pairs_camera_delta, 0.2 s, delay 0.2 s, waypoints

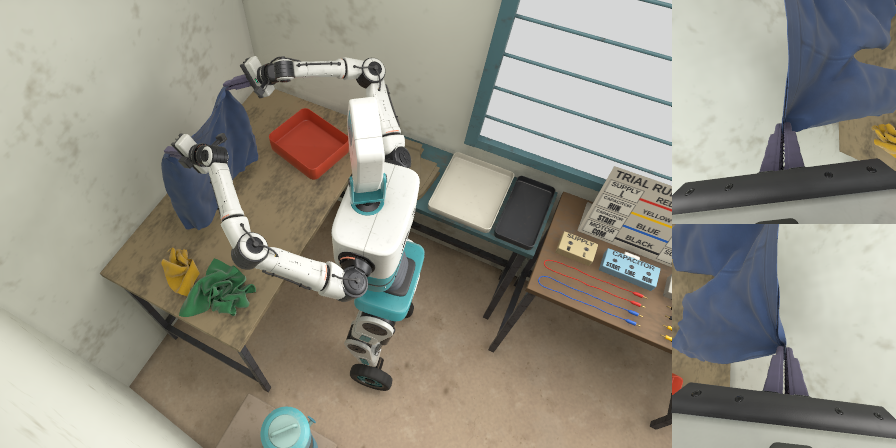R -378 -488 1783, -82 3 57, -42 -71 -57, 4. L -535 -234 1636, -72 -16 68, 47 60 64, 3. Base. Camera 2596, -4 -52 -85

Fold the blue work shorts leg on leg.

R: position x=-1 y=-1 z=-1 rotation rx=+0.0 ry=-0.1 rz=+0.1 grip=-4 | L: position x=+0 y=-1 z=-1 rotation rx=+0.0 ry=-0.1 rz=+0.1 grip=-3 | base forward=+0 left=+0 turn_left=+0.0
